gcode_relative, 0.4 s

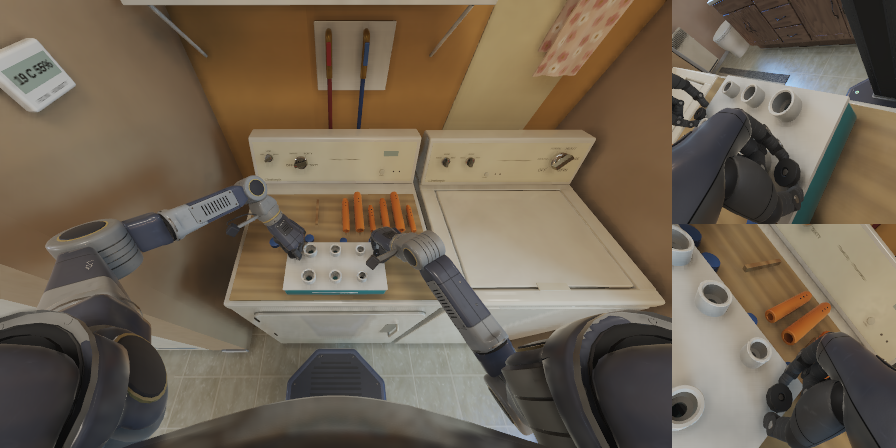R 435 -132 994, 0 -1 -100, 93 36 0, 19, tips 15 23 124, 15 69 125, 6 45 63, -10 43 56, -22 42 51. L 435 139 992, 0 0 -100, 57 82 0, 17, tips 15 -26 124, 15 -70 125, 7 -45 63, -10 -43 56, -22 -42 50. Base. Head 0 55. Camera 106 0 1627, 57 0 -82, 0 -100 0

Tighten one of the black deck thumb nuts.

T1 G91 G1 X-0.8 Y-0.5 Z-0.1 A0.0 B0.1 C41.8 S20.5
T1 M100 (middle) 0.0 -1.1 3.5
T1 M100 (ring) 0.4 -0.5 2.5
T1 M100 (little) -0.6 -0.2 1.3
T2 G91 G1 X0.6 Y-0.5 Z0.1 A0.1 B0.1 C40.2 S17.0
